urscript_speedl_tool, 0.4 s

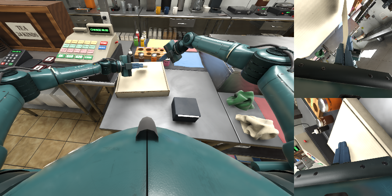R 96 350 597, -56 71 43, 56 70 -43, 0. L -38 351 526, 85 26 46, -2 -85 52, 0. Base. Head 0 52. Camera 495, 0 79 62, 100 0 0

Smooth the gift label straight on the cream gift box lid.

speedl(in_tool([-0.019, -0.011, 0.031, 0.00, 0.00, 0.00]), a=5) # right
rq_move(255) # right
speedl(in_tool([0.006, -0.006, 0.002, 0.00, 0.00, 0.00]), a=5) # left
rq_move(255) # left
set_base([0.000, 0.000, 0.000])
set_head([0.00, 0.00])
